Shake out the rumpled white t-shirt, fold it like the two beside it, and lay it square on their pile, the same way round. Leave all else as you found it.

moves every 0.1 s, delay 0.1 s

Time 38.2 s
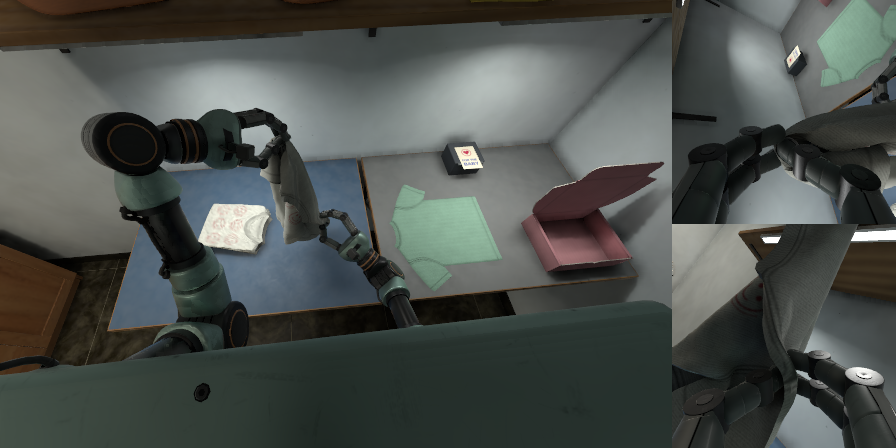C560 R491650341426466558565443550000t500497640i512508644m488509644e547626241 L473585345564551558482583447000t500503642i512493645m488493645e448620266

Ri500487494m500485493
Rt500514492
Ri500486494
hold
hold
Rt500515492
hold
Rm500484493
Ri500486493
Rt500515491
Ri500485493
hold
hold
Rt500516491
Rm500483493
hold
Rm500483492
Rm500483492
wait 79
R503498499500500499500 L500500498500499499500
R506497500499500497500 L499501498500498499500
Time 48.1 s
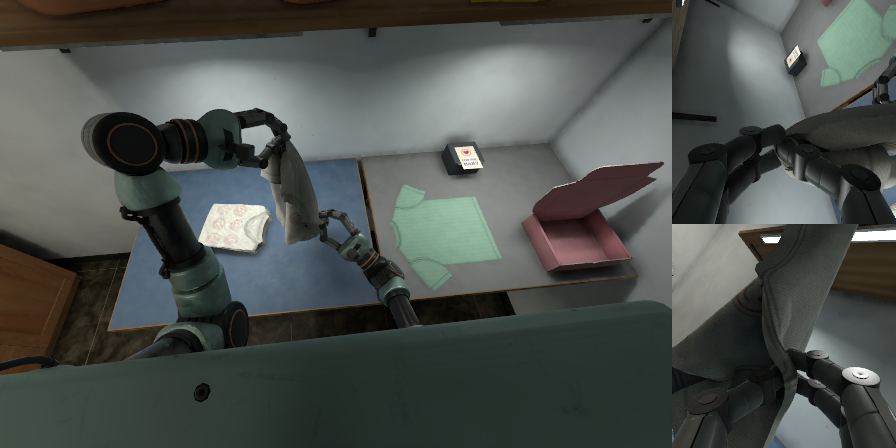C560 R491650341426466558565443550000t500497641i512507645m488509645e547626241 L473585345564551558482583447000t500503642i512493645m488493645e448620265

R508496501499501495500 L498502498499498500500
R509494501499501495500 L497502498499498500500
R510494501498500494500 L497502498499498500500
R511493502498500494500 L497502498499497500500
R512491503498501493500 L497503498499497500500
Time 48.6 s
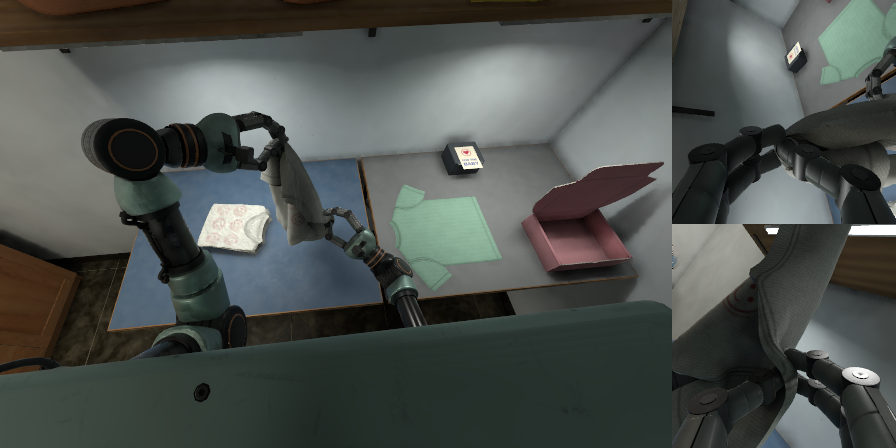C560 R495648342424475559560439551000t500497641i512507645m488509645e551626237 L472587345562551560485582445000t500503642i512493645m488493645e447621264

R513490502498501493500 L496503498499497500500
R513489502499501492500 L496504498499497500500
R512488502498501491500 L496503498499497500500
R513486503498501491500 L496504499499497500500
R513485503498501491500 L495503499499496500500
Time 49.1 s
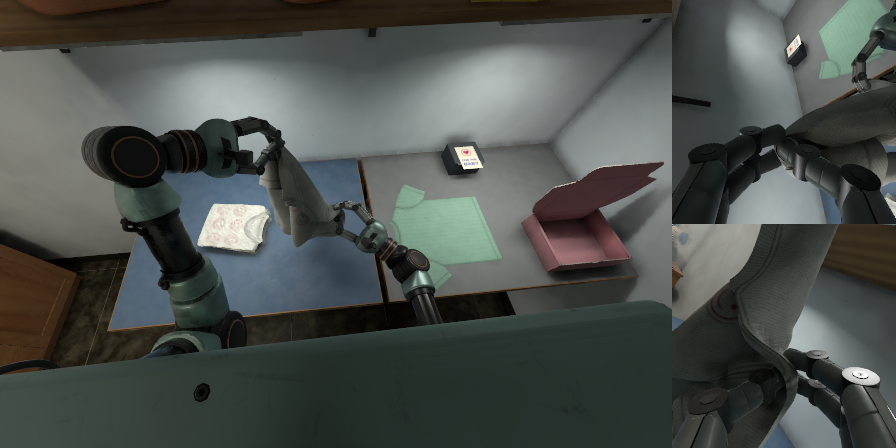C560 R501644344422486561553433552000t500497641i512507645m488509645e556626233 L470589344559553562488581443000t500503642i512493645m488493645e447621262

R512485503498501490500 L495504498499496500500
R511484503497501490500 L495504498499496500500
R512482503497501490500 L495505498499496500500
R511481502498501490500 L495504498499496500500
R510481502498501489500 L495504498499496500500
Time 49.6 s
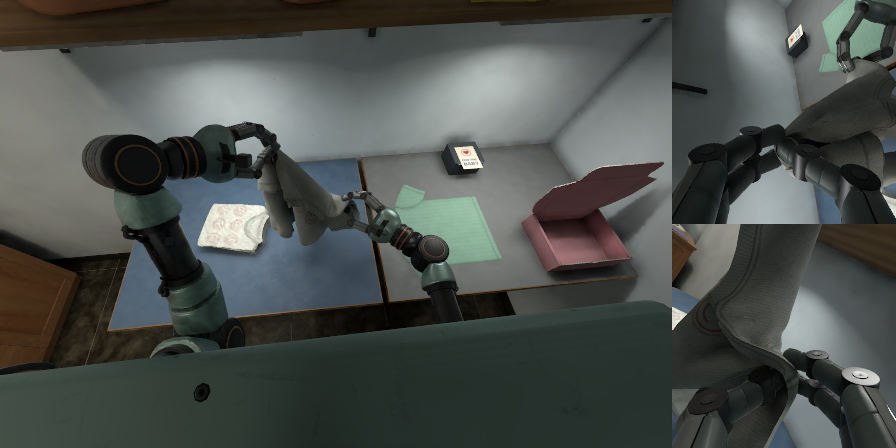C560 R508635346422505562540427555000t500497641i512507645m488509645e564626231 L467592344554554565492580440000t500503642i512493645m488493645e446623258

R510481502497501489500 L495504498499497500500
R509479503497501489500 L495505498499497500500
R508479503497501489500 L495505498498496500500
R508479502498501489500 L495504498498496500500
R508479501498501489500 L495504498499496500500
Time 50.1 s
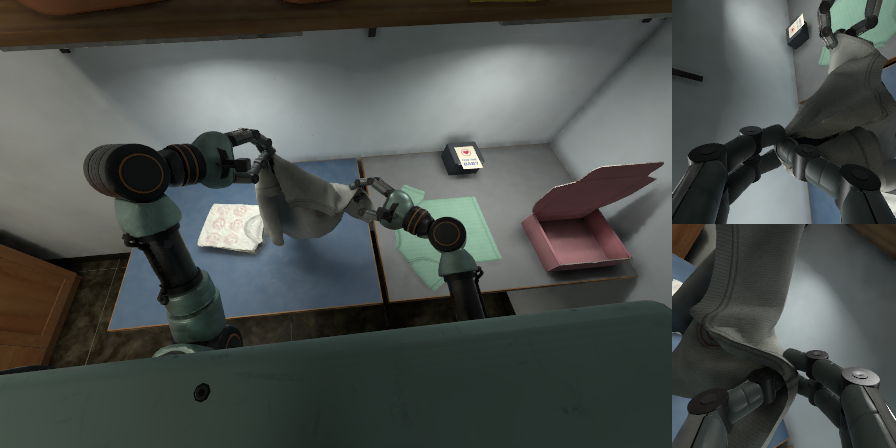C560 R513626348426523563525423558000t500497641i512507645m488509645e569626234 L465595344550556567497578438000t500503642i512493645m488493645e446624256

R506479501497501490500 L495504498499496500500
R505480501497501490500t500516490i500485492 L495504498499496500500
R505480501498501490500 L495504498499496500500
R504480501498501490500 L495504498499497500500
R503480500497501490500 L495504498499497500500
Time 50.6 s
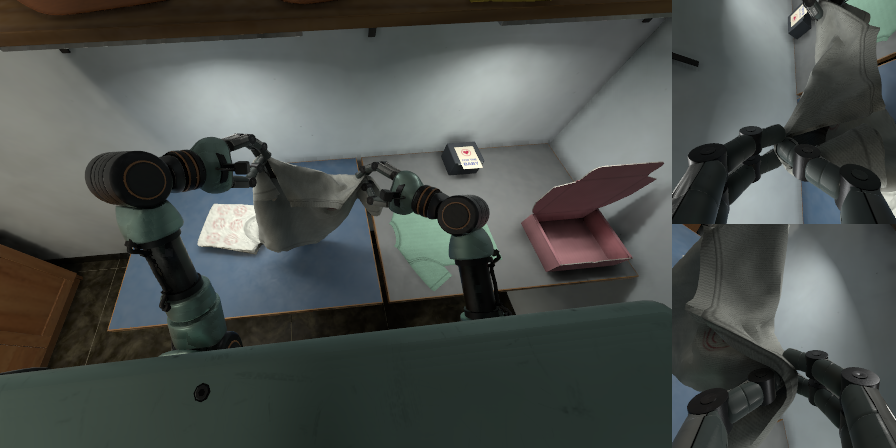C560 R516617349432537563513422561000t500497641i512507645m488509645e569626240 L462597344546557569500577436000t500503642i512493645m488493645e446624253

R503481500497501491500 L495504498499497500500
R503483500498501492500 L495504499499497500500
R503483500498501492500 L496503499499497500500
R502484500498501492500 L496503498499497500500
R501486499498500493500 L497502498499497500500
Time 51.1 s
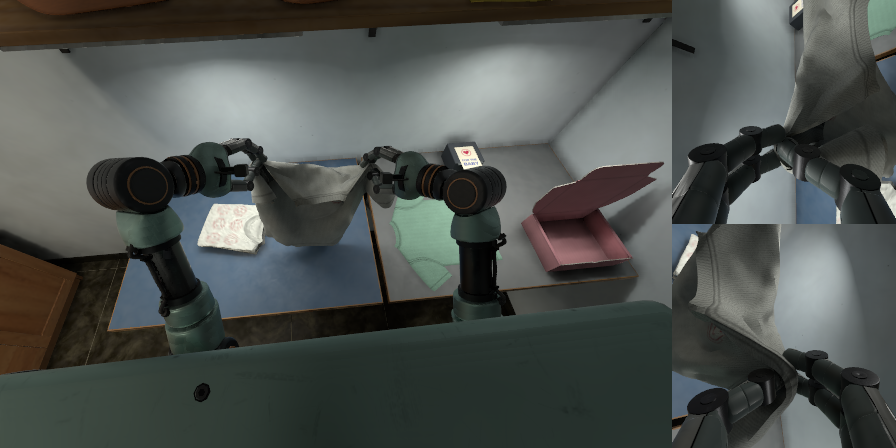C560 R518608350441551562501424564000t500497641i512507645m488509645e561627253 L459600343542558570504575435000t500503642i512493645m488493645e445625251

R500487499499500494500 L497502498499497500500
R500488499499500494500 L497502498499497500500
R501489499499501495500 L497502498
R501491499499501496500 L498501499500499500500
L499501499500499500500
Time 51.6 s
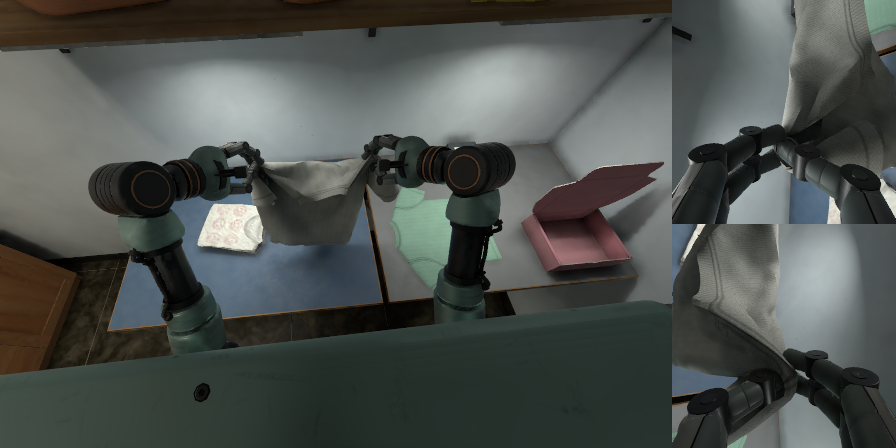C560 R519602350447558562494425566000t500497641i512507645m488509645e552626260 L458601343539559571507574434000t500503642i512493645m488493645e446625249

R500497499
hold
hold
hold
hold
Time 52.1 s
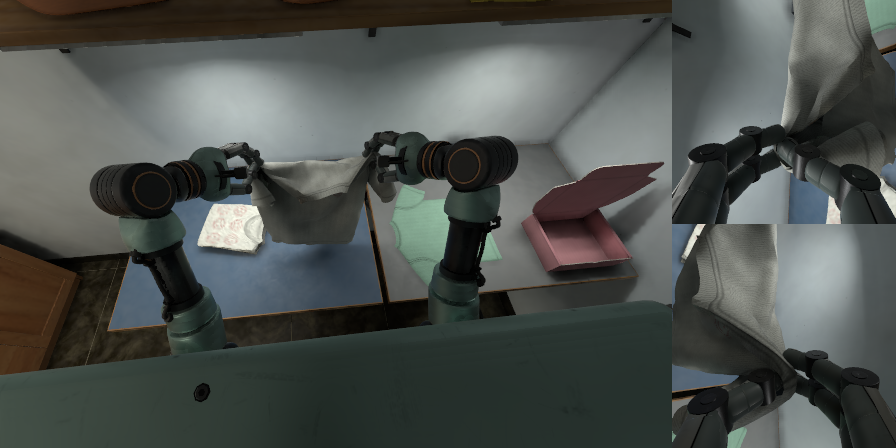C560 R519601350448559561494426566000t500498641i512507645m488509645e551625260 L458602343538559571508574434000t500503642i512493645m488493645e446625249

hold
hold
hold
hold
hold
hold
hold
hold
hold
R500499498
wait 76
R502462521515498502500 L497461519515502500500
R503431539528497504500 L494430537528503501500
R503441532523497504500 L495441532524502501500
R501486507506499502500 L499487508507500500500
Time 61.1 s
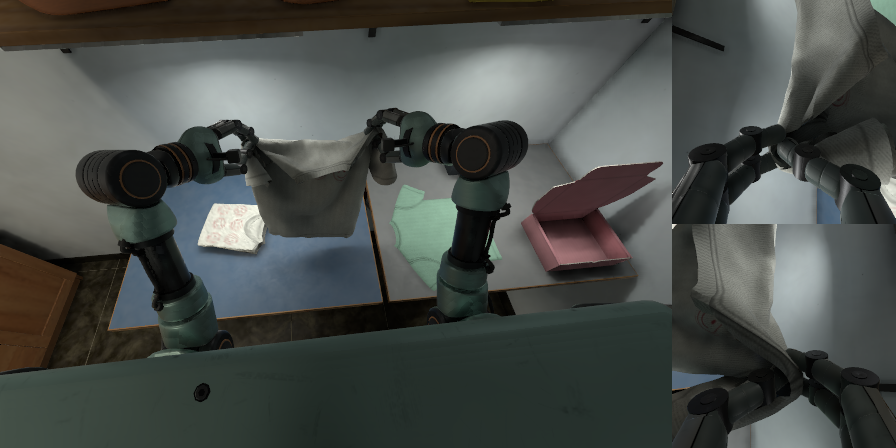C560 R519584360444542572495412547000t500498641i512506645m488509645e560623272 L456584353540542582505588453000t500503642i512493645m488493645e439623259

R503550468482502498500 L504550467481498499500
R505592438465503494500 L507592438463497498500
R505573446471502495500 L506572447471498498500
R502522480490501498500 L502523480490500499500
R497451533518499503500 L496452532518502501500
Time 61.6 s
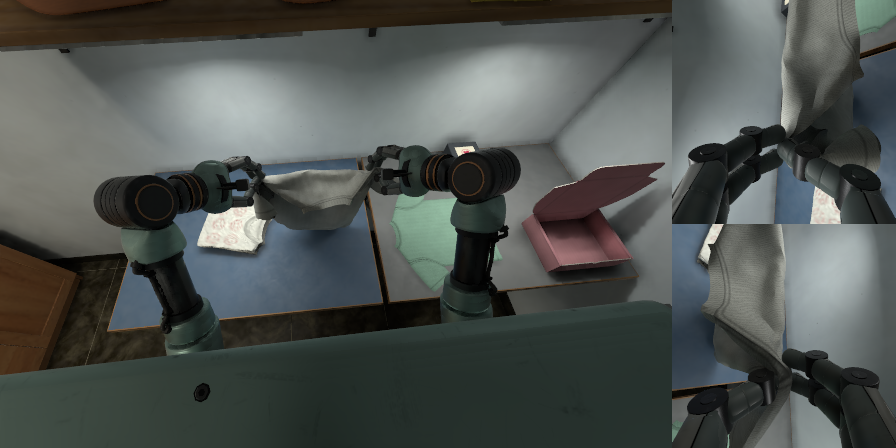C560 R521609344448564556492431572000t500498641i512507645m488509645e557627255 L458609338539564566509569428000t500503642i512493645m488493645e446626243

R494407564536497506500 L492408564536503502500
R495422552530497504500 L494422552530502502500
R499476515509499501500 L498476515509500501500
R503547465482501497500 L504546465482498499500
R506590433465503495500 L508590433465497498500
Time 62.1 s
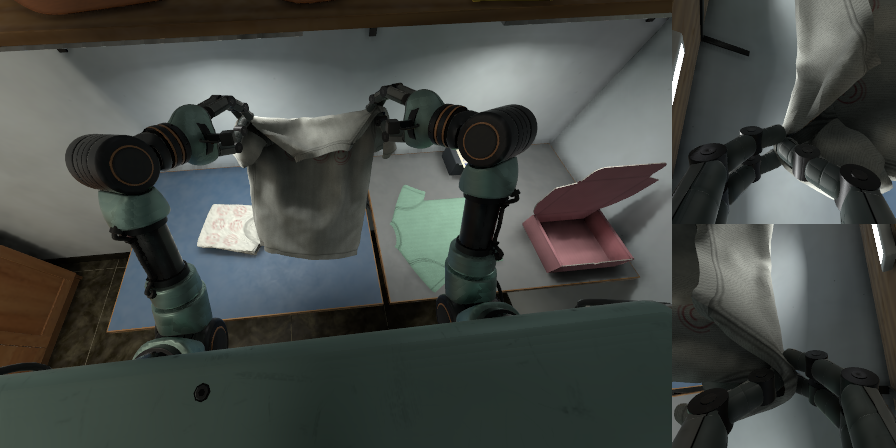C561 R520585359444543571494412548000t500498641i512506645m488509645e560624265 L456585352539543581505587451000t500503642i512493645m488493645e441624252

R505574444471503496500 L507574444471498498500
R502521482491501499500 L502522482490500499500
R497453535517498502500 L495453534518501501500
R494408566535497505500 L492408565536502502500
R495423552529498504500 L494423551530502502500
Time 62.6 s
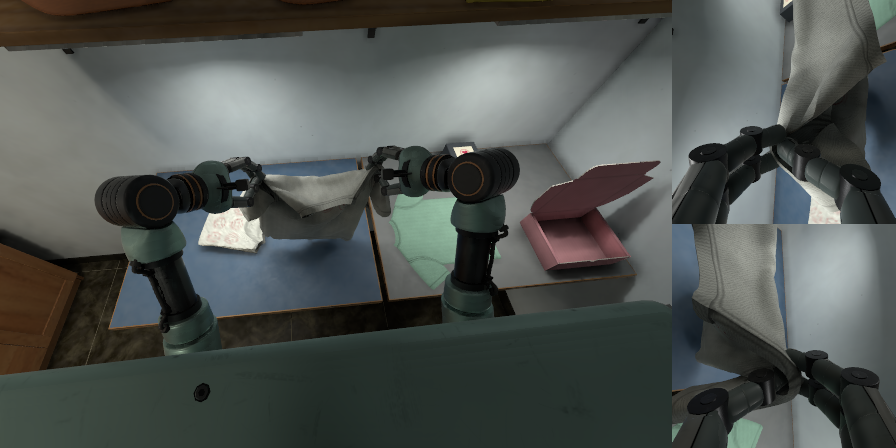C560 R520596354446553565493420560000t500498641i512506645m488509645e560624269 L457596347539552576507580441000t500503642i512494645m488493645e441624256

R499476513510500502500 L498476514509501501500
R503546464483501498500 L504546464482499499500
R506590433465503495500 L508589433465497498500
R505575444470502495500 L507575445470498498500
R502529480488501498500 L503529481488499499500
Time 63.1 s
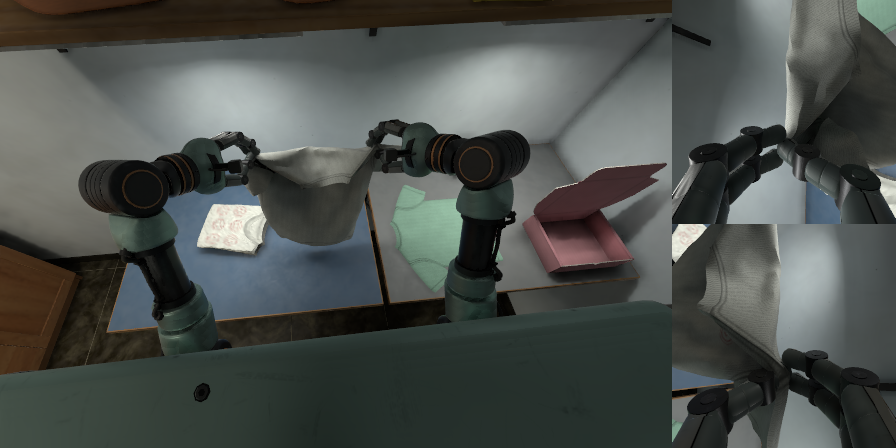C560 R521602348447558561493425566000t500498641i512507645m488509645e559626258 L457602341539559571507575434000t500503642i512494645m488493645e444626246

R498499519503500500500 L497500519502500501500
R496490537509500500500m500483492 L496491536509500501500
R497491527507500500500 L497491527508500501500
R499494508
hold
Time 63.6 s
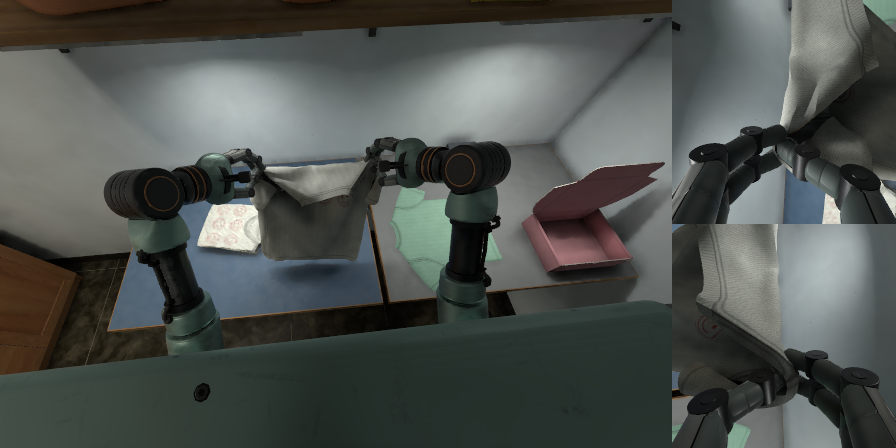C560 R520607352448560560493427567000t500498641i512507645m488509645e557626258 L457607345538560570508573433000t500503642i512494645m488493645e445626245

R501497493501500500500
hold
R500500501
R500500503 L500501503
R500500502 L500501503
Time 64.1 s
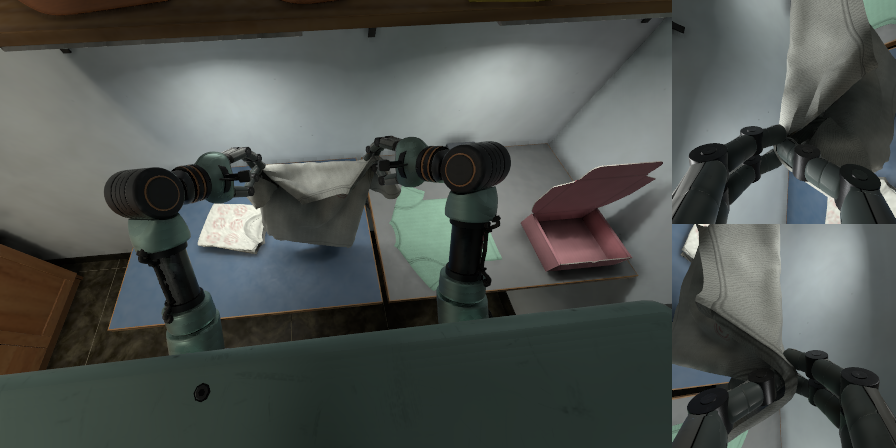C560 R520607353448560561493426567000t500498641i512507645m488509645e557626260 L457607346538559571508574434000t500503642i512494645m488493645e445626247

R500500500
hold
hold
hold
hold
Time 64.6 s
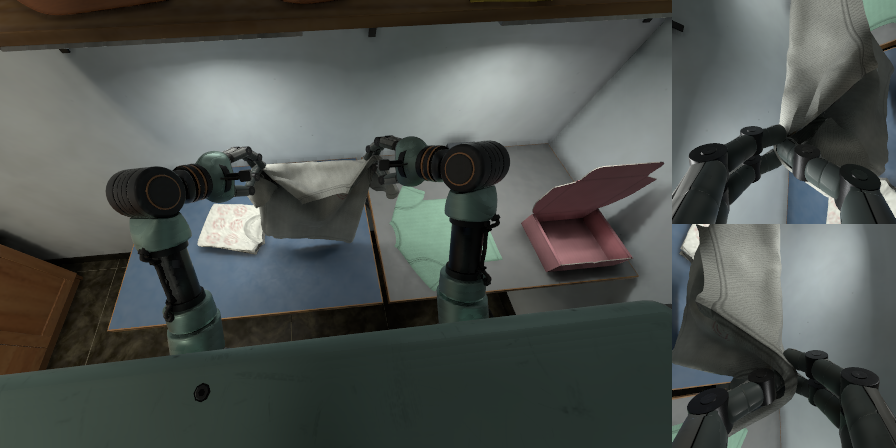C560 R520607353448560561493426567000t500498641i512507645m488509645e557626259 L457607346538559571508574434000t500503642i512494645m488493645e445626247

hold
hold
hold
hold
hold
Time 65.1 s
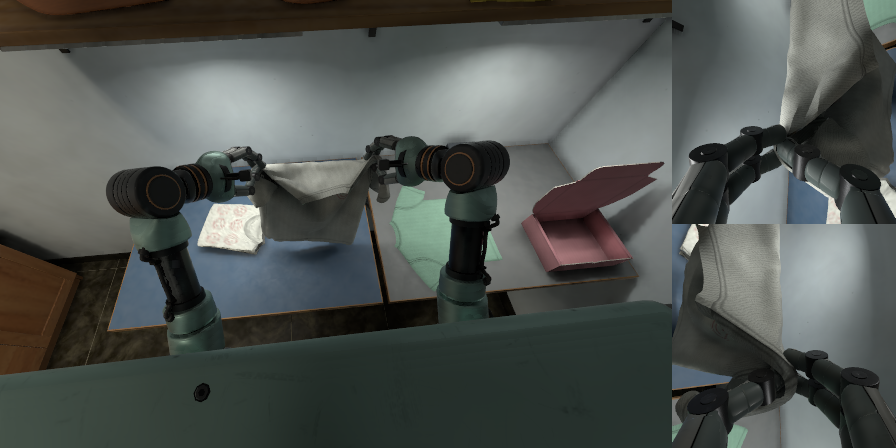C560 R520607353448560561493426567000t500498641i512507645m488509645e557626259 L457607346538559571508574434000t500503642i512494645m488493645e445626247

hold
hold
hold
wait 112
R499497504502500500500 L500499504502500501500
R497495510504499501500 L499498510503500502500
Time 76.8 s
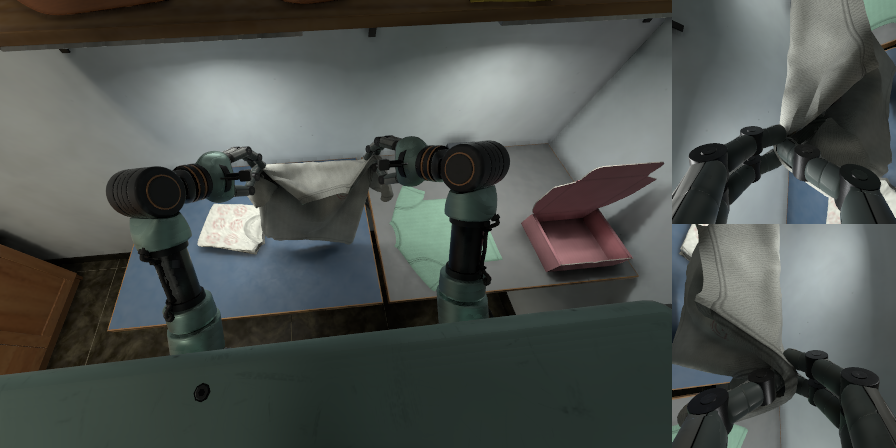C560 R520607353448560561493426567000t500498641i512507645m488508645e557626259 L457607346538559571508574434000t500503642i512494645m488493645e445626247

R496495515505499501500 L498499515504500502500
R497496516505500501500 L498499517505499501500
R497495517505500501500 L497500517505499501500
R497495518505500501500 L497499517505499501500
R497495519505500501500 L497500518505499501500
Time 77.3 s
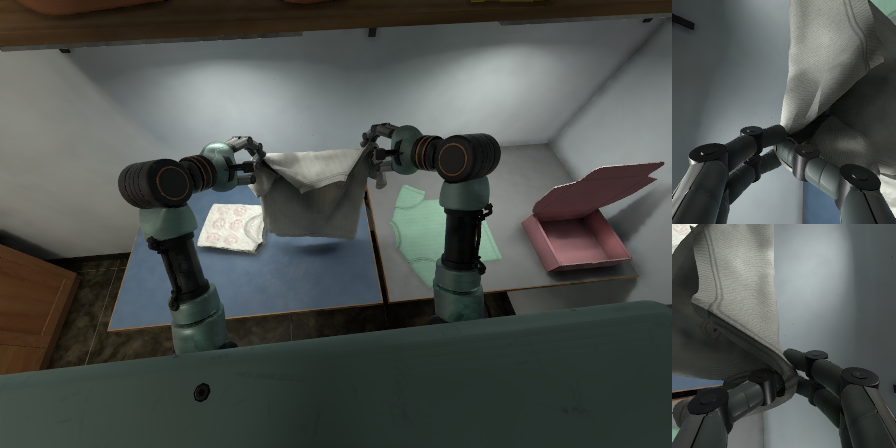C560 R518604363446553566494420559000t500498641i512507645m488508645e556625264 L456607356536554576506580440000t500503642i512494645m488493645e445625250

R496496519505500501500 L497501520506498502500
R496496520506500501500 L496501521506498502500
R496497522506499501500 L496501522505499501500
R497497523505500500500 L496500523505499501500
R496498525505500500500 L496501524505498501500
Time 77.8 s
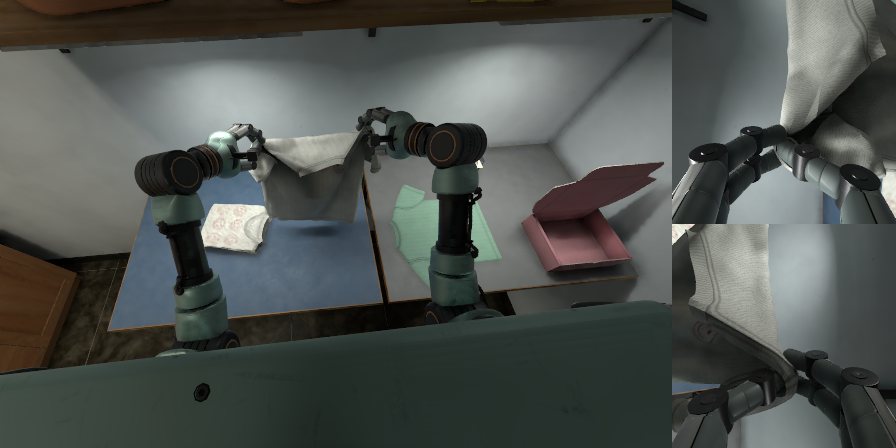C560 R516603375445546570494415552000t500498641i512506645m488508645e555623270 L454608368533548581505585448000t500503642i512494645m488493645e445624255

R495498527505500501500 L495501527505498502500
R495500529505500501500 L495502530505498502500
R495501531505500501500 L495504532505498501500
R495503532505500501500 L495506533505498501500
R496505526504500500500 L495507528504498501500
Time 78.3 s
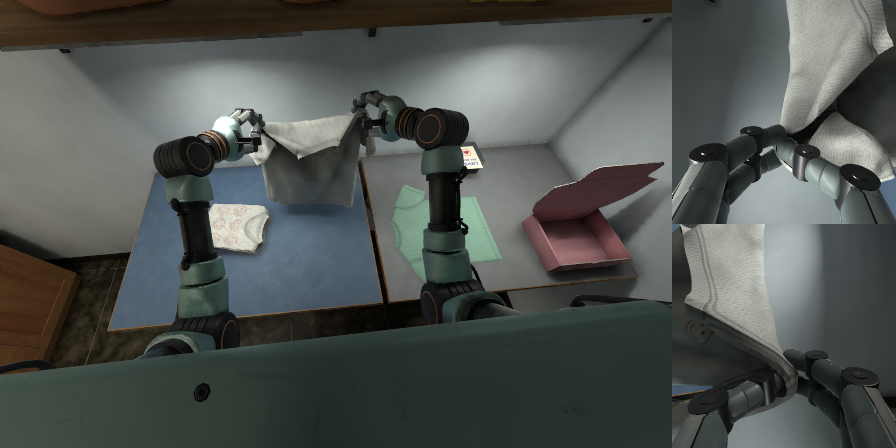C560 R513604391444539573496411545000t500498641i512506645m488508645e553620279 L451610384529542586505589455000t500503642i512494645m488493645e443621263

R497508518503500500500 L496509521503498501500
R497514508501500500500 L497515510501498501500
R498521500499500500500 L498521502499499501500
R499528494497501499500 L499527497496499501500
R500530493495501499500 L499530495495499500500
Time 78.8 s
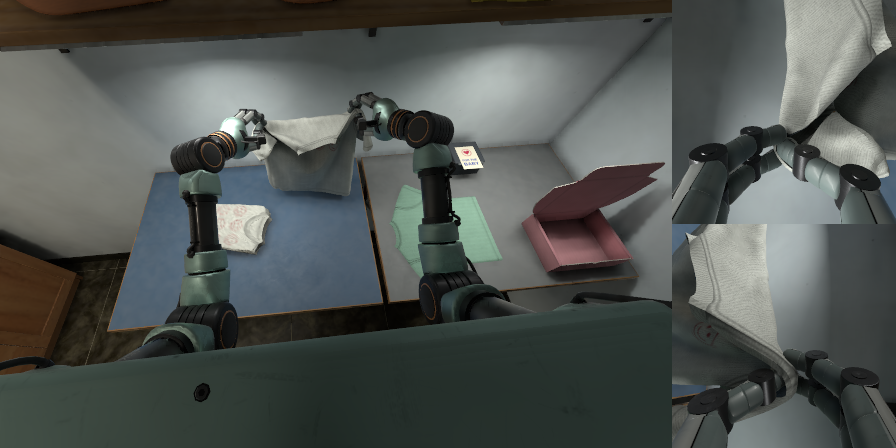C560 R512613395444539573495410544000t500498641i512506645m488508645e553620279 L450619390526542587504589455000t500503642i512494645m488493645e443620264

R500530489494501499500 L501530491494499500500
R501526484493501499500 L501526486493499500500
R502525476492501499500 L502522479492499500500
R503523471492501499500 L502521474492499499500
R504522470493501498500 L503519473492499499500
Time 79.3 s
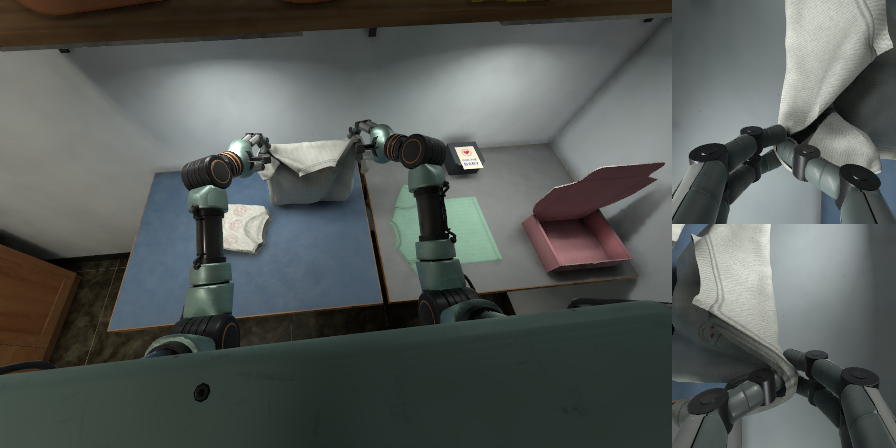C560 R513628386447549569494417556000t500498641i512507645m488508645e552623270 L450634382525553581506583444000t500503642i512494645m488493645e444623258

R503521470493500499500 L503519473492499500500
R502522472492500499500 L503519474493500500500
R503523473492500499500 L503521475493500500500
R502521474493500499500 L502520475493500500500
R502521473493500499500 L502519475493499499500
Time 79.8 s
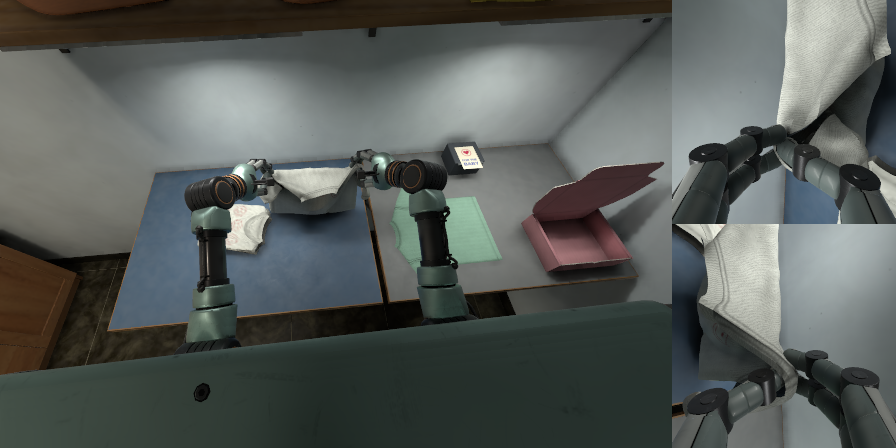C560 R514639373448558562493424565000t500498641i512507645m488508645e552625261 L451644371524562574506576435000t500503642i512494645m488493645e446625251

R502520473493500499500 L502518474493499499500
R503520472494501499500t500516491 L502518474493500500500
R502519472494501499500 L502518474493500500500
R502519473494500499500 L502517475494500500500
R502518474494500499500 L502517475494500500500
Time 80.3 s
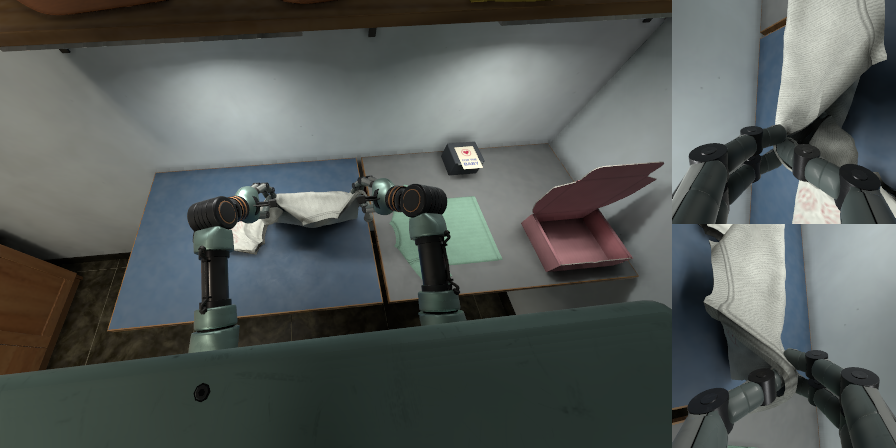C560 R515651358450567555493433574000t500498641i512507645m488509645e552627248 L453655357524571566508566426000t500503642i512494645m488493645e449626240

R503519473494500499500 L502517474494500500500
R502518473494500499500 L503516474494500499500
R502517474494500499500 L503515474494500499500
R502516474494500499500 L502515475494500499500
R502515475494500499500 L501514476494500500500
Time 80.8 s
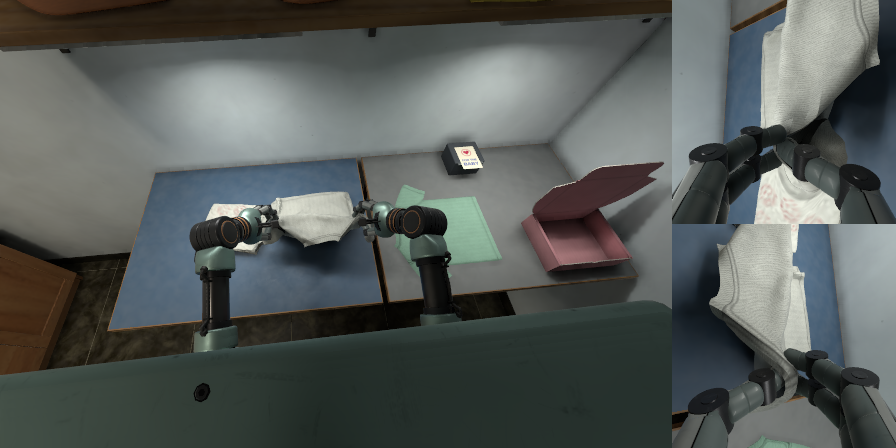C560 R517661345451573548492442581000t500498641i512507645m488509645e552627238 L454664343525578558508558419000t500503642i512494645m488493645e450627231

R502515476494500499500 L501514476495500500500
R502516475494500500500 L502514476495500500500
R502515476495500500500 L502513477495500499500
R502514476495500499500 L502512477495500499500
R501512478496500499500 L502511478495500500500
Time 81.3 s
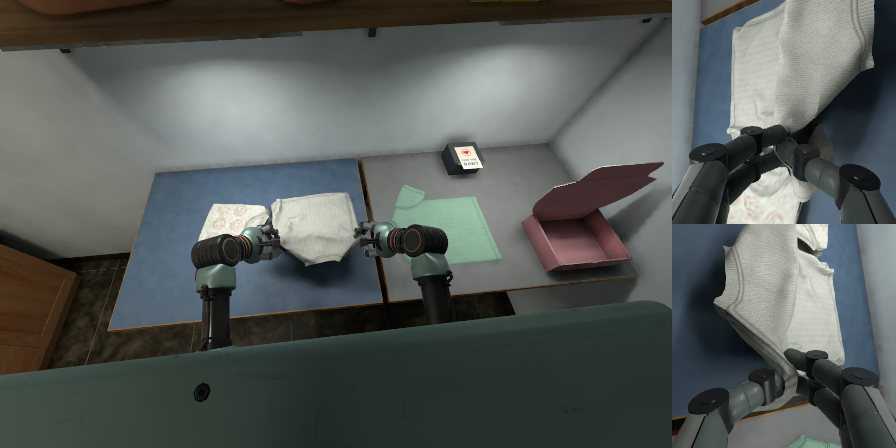C560 R518669333452578540491450586000t500498641i512507645m488509645e552625230 L455671332526582551509550414000t500503642i512494645m488493645e451626223

R501512478496500500500 L502512478495500500500
R502511479496500500500 L501511480496500499500
R502511480495500499500 L501510480496500499500
R502510481496500499500 L501509481496500500500
R501510482496500500500 L502508482496500500500
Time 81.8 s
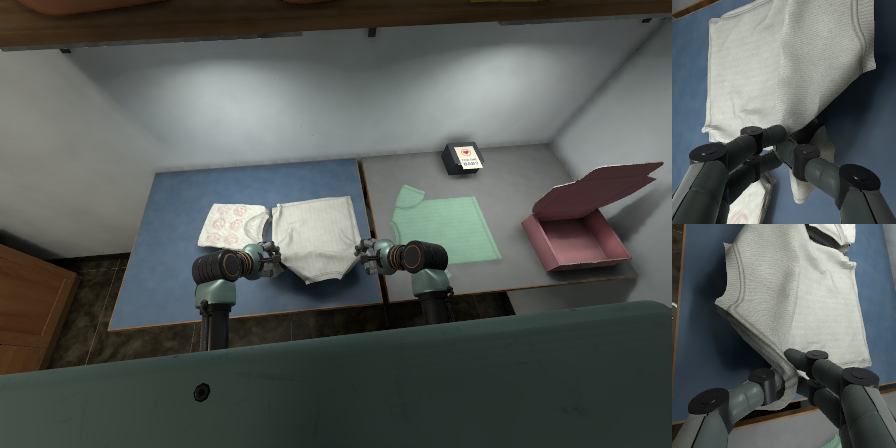C560 R518675322453581534491457590000t500498641i512507645m488509645e552624223 L455677321526586544509543410000t500503642i512494645m488493645e451625217

R502509482496499500500 L502508483496500500500
R502508484497499500500 L501507484497500500500
R501507485497500499500 L501506485497500500500
R501507486 L501506487497500499500
R500504491498500500500 L501503492
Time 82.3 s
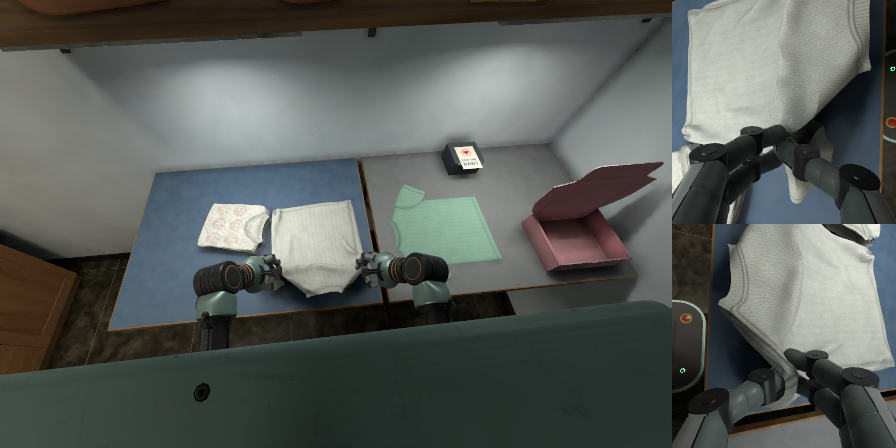C560 R519679315453583530490462592000t500498641i512507645m488509645e553622219 L456681314527588539509538408000t500503642i512494645m488493645e452624213

L500501496
hold
hold
hold
hold
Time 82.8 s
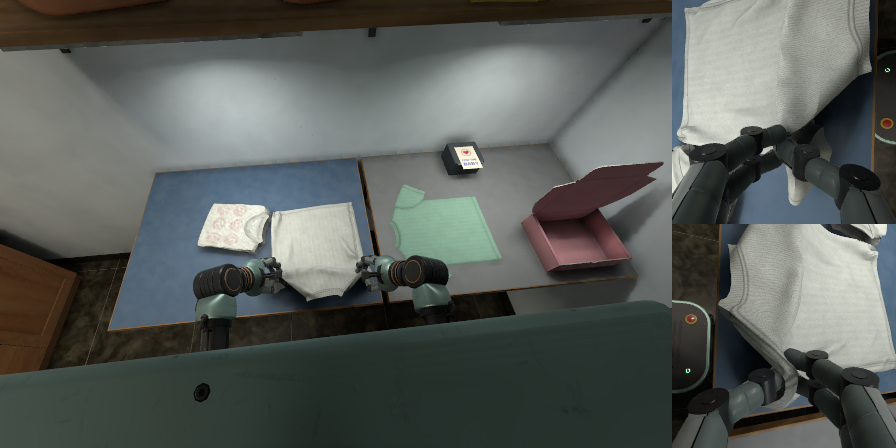C560 R519680313453583528490463592000t500498641i512507645m488509645e553622218 L456681313527588538510537408000t500503642i512494645m488493645e452624212

R500498498 L500499498
L500498498
L500498498
hold
hold
hold
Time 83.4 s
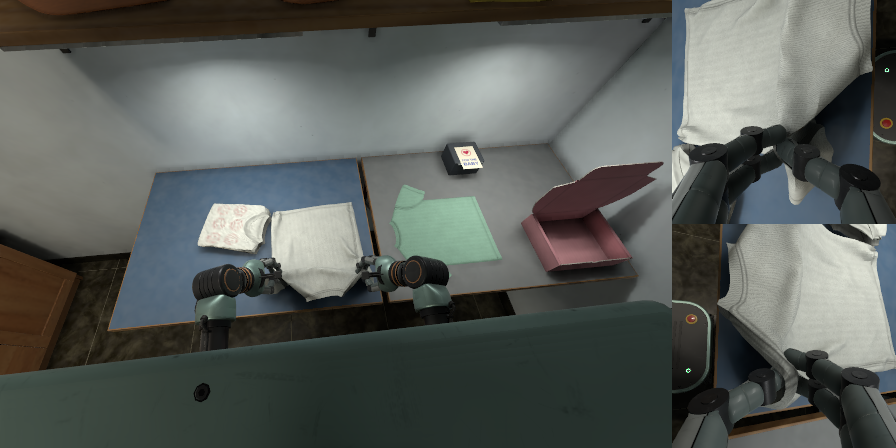C560 R519680313453583528490463592000t500498641i512507645m488509645e553622218 L456681312527588538510537408000t500503642i512494645m488493645e452624212

hold
hold
hold
R501499499
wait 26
R500502498 L499502499
R499505497500501500500 L498505499500500501500
R499507497 L497506498
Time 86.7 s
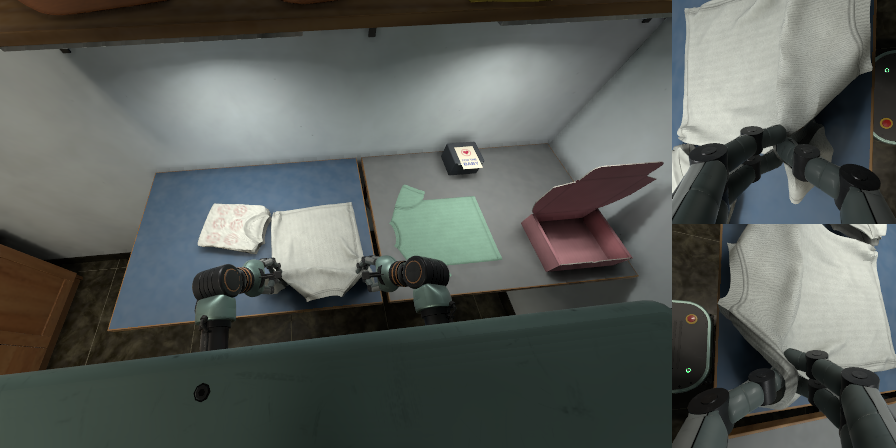C560 R519680313453583528490463592000t500498641i512507645m488509645e553622218 L456681312527588538510537408000t500503642i512494645m488493645e451624211

R499507497499500500500 L497506498499500500500
R499508497 L496507497
R499508496499500499500 L497508497498499500500
R499508496498500499500 L497508496
R500509495 L498508496498500500500
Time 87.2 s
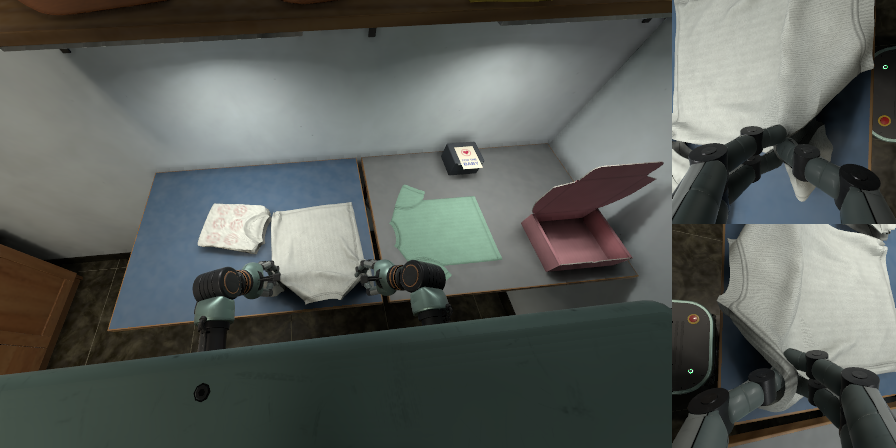C560 R519685311453584527490464593000t500498641i512507645m488509645e552622217 L454686311527589537510535407000t500503642i512494645m488493645e449624212

R501510495498500500500 L498509495
R501510494498500500500 L499509496498500500500
R501509494498500500500 L500509495498500500500
R501510493498500500500 L501509495498500499500
R502510493497500499500 L502509494498500499500
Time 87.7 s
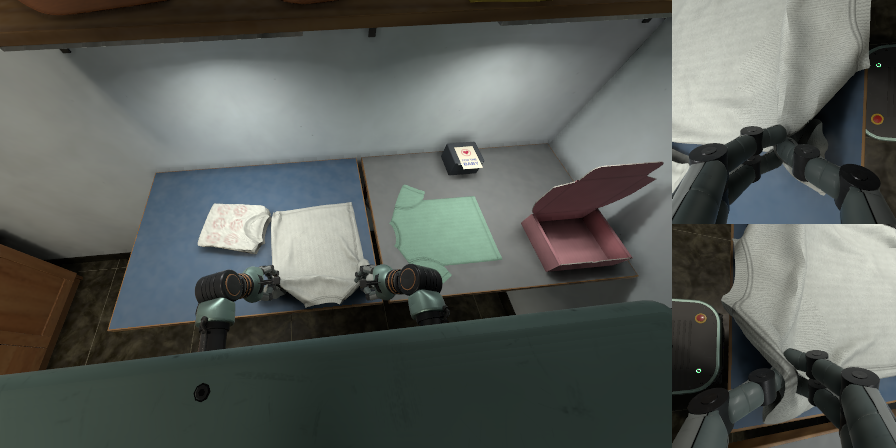C560 R519690309453585524490468594000t500498641i512507645m488509645e553622218 L454691309527590533510532406000t500503642i512494645m488493645e448624212

R503510492 L502509493497500499500
R504509492498501499500 L502509492497500499500
R504509491497501499500 L503509492497500499500
R504508492497500499500 L503509491
R504508492497500499500 L503508492498501499500
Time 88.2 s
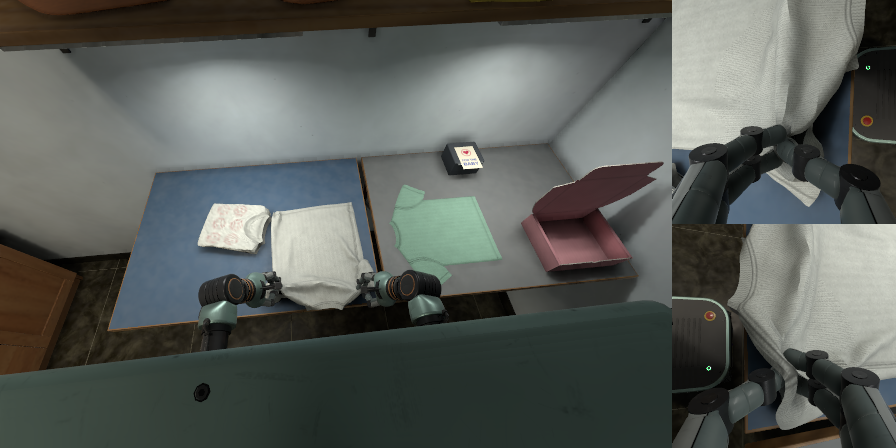C560 R521696305455587520490473596000t500498641i512507645m488509645e555622217 L455696306529591529511527404000t500503642i512494645m488493645e448624212

R504508492497500499500 L503507492497501499500
R504507492497500499500 L503507492497500499500
R505506492498500499500 L504507492497500499500
R505506492498500499500 L504506492
R505506492498500499500 L504505493498500499500
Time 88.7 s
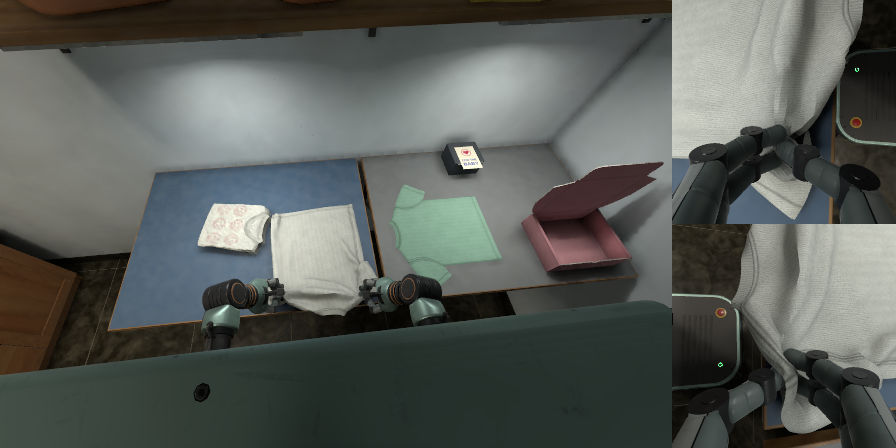C560 R523700301457589516490477597000t500498641i512507645m488509645e556622217 L457700302530592525510522403000t500503642i512494645m488493645e448624211

R504505492498500499500 L504505493497500499500
R504504492498500500500 L504504494
R503504493498500500500 L504503494498500500500
R503503494498500499500 L504503494498500500500
R503502495498500499500 L503502495
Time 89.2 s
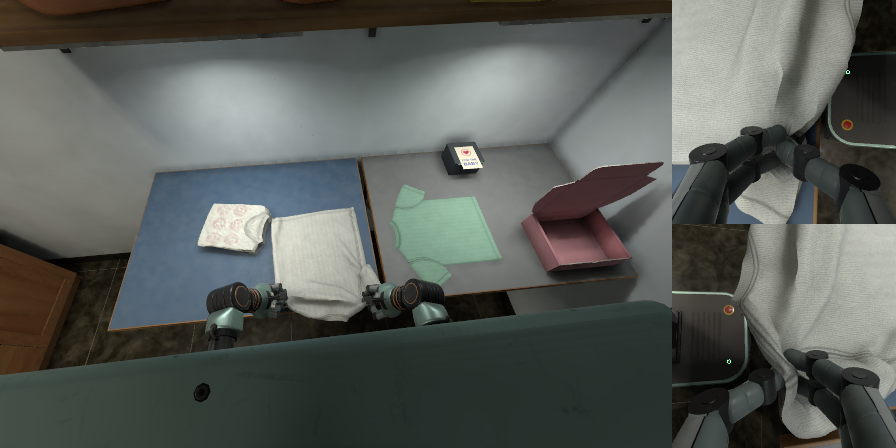C560 R525702298457589513490480598000t500498641i512507645m488509645e558622216 L459703299531592521510519402000t500503642i512494645m488493645e449624211

R502501497 L502501497499500499500
hold
hold
hold
Ri500484492
hold
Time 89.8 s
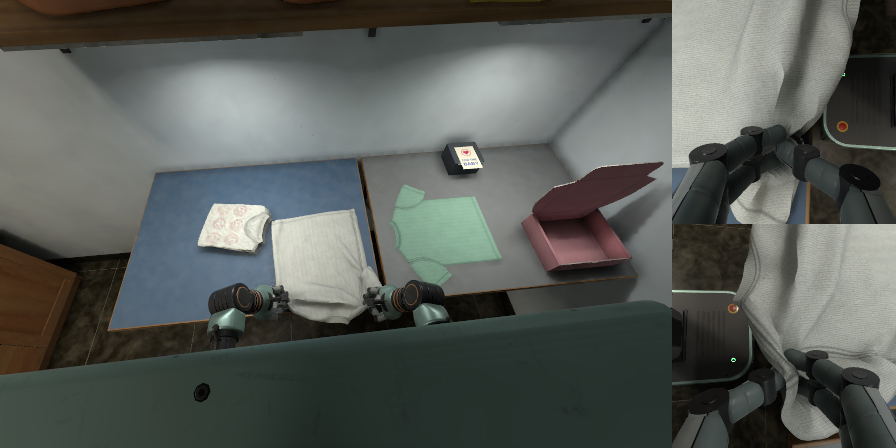C560 R526703296458590512490482598000t500498641i512507645m488509645e558621216 L460703297532593520511517402000t500503642i512494645m488493645e450624211

Ri500485492 Lm500516493
Rt500508495i500490495m500489495 Lt500491495i500509496m500510496
Rt500496501i500500499m500499499 Lt500503501i500499500m500500499
Rt500488504i500506501m500505501 Lt500511504i500493502m500494502
Rt500487504i500507501m500506501 Lt500513504i500492502m500493502
Rt500489504i500506502 Lt500511503m500494502
Rt500496501i500503501m500502501 Lt500504501
Li500499500m500499500
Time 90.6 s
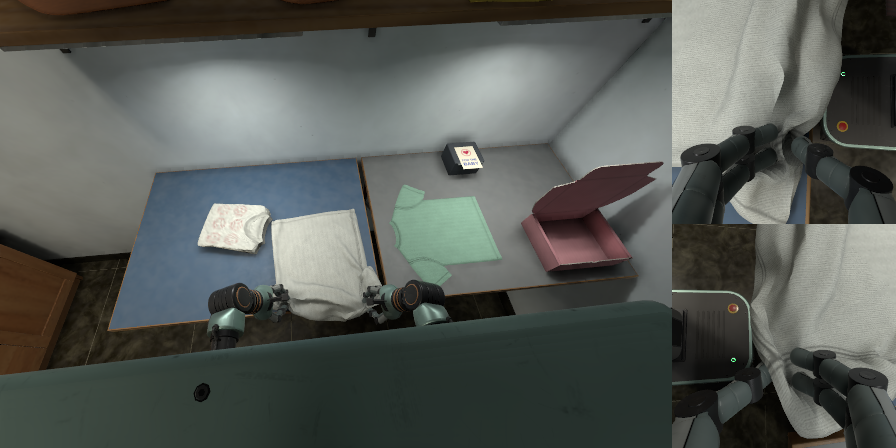C560 R526703296458590512490482598013t500484646i512514647m488514646e558621216 L460703297532593520511517402013t500516646i512486647m488486647e450624211

Rt500496500i500505500m500505500 Lt500504500i500495500m500495500
hold
hold
hold
R500499499t500496500i500504500m500504500 Lt500504500i500496500m500496500
R500499498t500495500i500505500m500505500 L500499498t500505500i500495500m500495500
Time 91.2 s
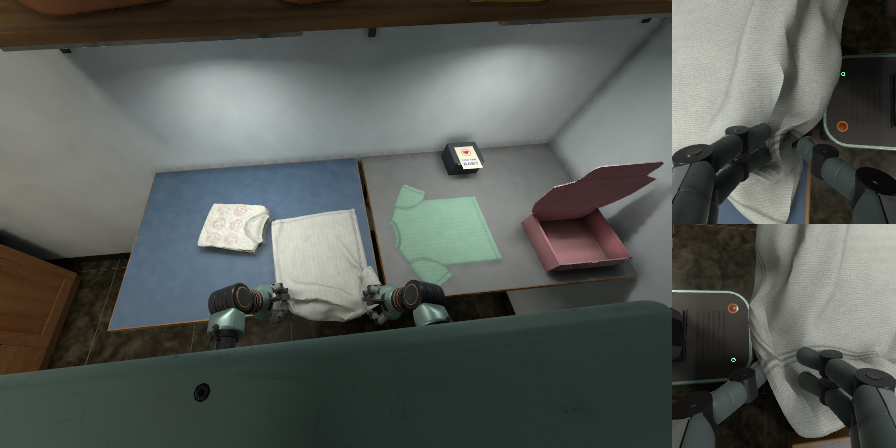C560 R526703296458590512490482598022t500480646i512519647m488519646e558621216 L460703297532593520511517402022t500520646i512481647m488481647e450624211

R500498497m500504500 L500499497t500503500i500496500m500496500
R501497495t500496500i500505500m500505500 L500498495t500504500i500495500m500495500
R501497493t500496500i500504500m500504500 L500497493t500504500
R502496492t500496500i500504500m500504500 L500495492501500501500t500505500i500496500m500496500
R503494492501501499500 L499494491i500497500
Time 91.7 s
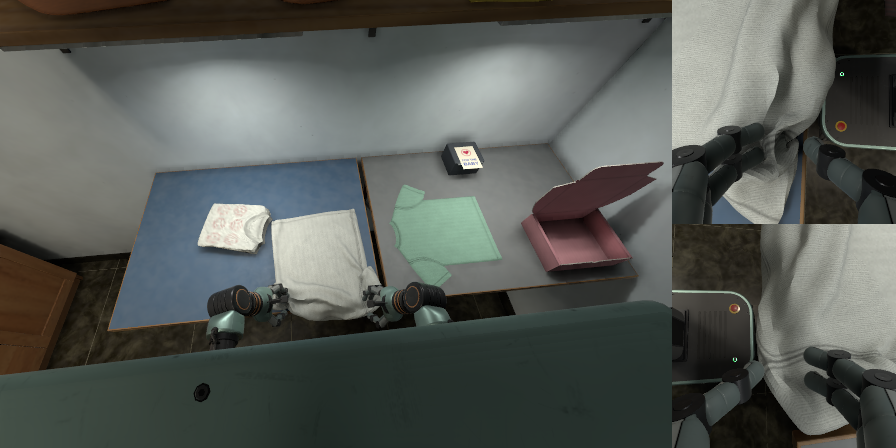C560 R526702294458590512490482598035t500474646i512525647m488525647e558621214 L460703296532593520511517402034t500526646i512475647m488475647e450623209

R506491492 L496491491
R508489493501501498500 L493489492501500501500
R510486495501500498500 L491486494
R512484498502500498500 L489484495501500501500
R513483501502500498500 L487483497501500502500
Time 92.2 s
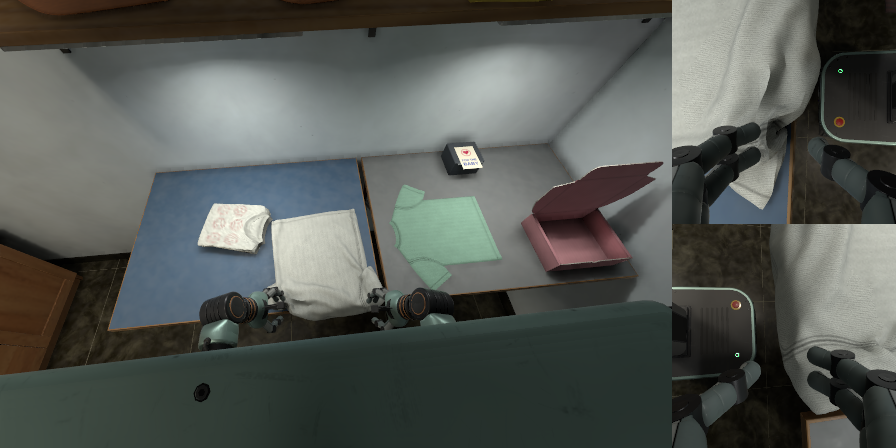C560 R530697291461591514490481598039t500471646i512528647m488528647e562618208 L457697292530593521510519402040t500529646i512472647m488472647e448621203

R514482503502501497500 L485482500501499502500
R514482504502501497500 L485482502501499501500
R515481507502501497500 L484482503502500501500
R515482508 L484482505501500502500
R515483509501500498500 L484482507501500502500
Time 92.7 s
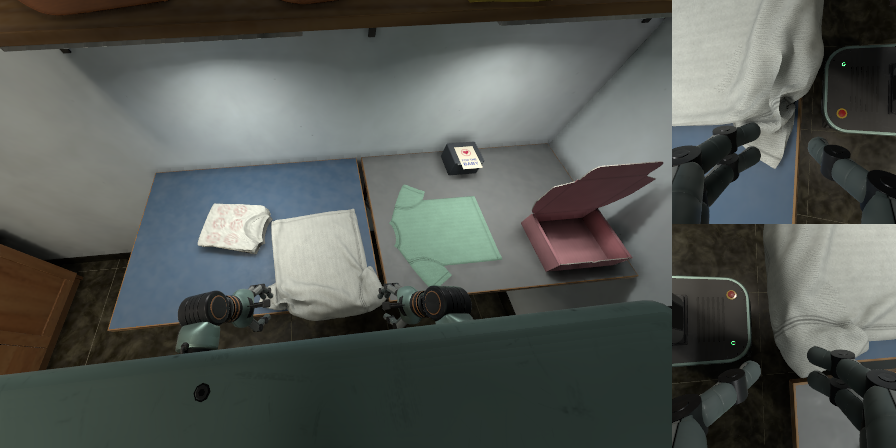C560 R537689293465592517490478597040t500471646i512528647m488528647e567616206 L449689292528593524510522403040t500529646i512472647m488472647e441620200

R514484511502500497500 L484483508502500502500
R514484512502501497500 L484485508
R513485511502501498500 L485486508501499501500
R512487511502501498500 L486487508501499501500
R510489510501500498500 L488488508501500502500
